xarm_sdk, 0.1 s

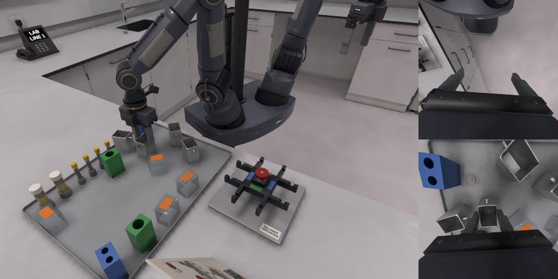R 49 -494 973, 0 0 -100, 89 46 0, 42. L 355 125 1226, 0 0 -100, 0 100 0, 110. Base. Camera 706 -691 1471, -64 46 -62, 60 80 -2
right.set_servo_cartesian([48.8, -493.5, 972.7, -180.0, 0.0, 117.5])
right.set_gripper_position(321)
left.set_servo_cartesian([355.4, 124.8, 1225.7, 180.0, -0.1, 180.0])
left.set_gripper_position(850)
base.move(0.0, 0.0, 0.0)

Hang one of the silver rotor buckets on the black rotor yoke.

right.set_servo_cartesian([48.1, -493.4, 974.7, -179.9, 0.0, 117.5])
right.set_gripper_position(283)
base.move(0.1, 0.0, 0.0)
